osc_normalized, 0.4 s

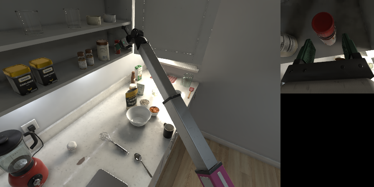R 1043 -510 614, 82 -3 -58, -4 -100 0, 65. Camera 364 374 941, 40 -72 -57, -86 -51 4

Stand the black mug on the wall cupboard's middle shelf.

[-0.565, 0.031, -0.041, 0.068, -0.023, -0.048, -1.00]
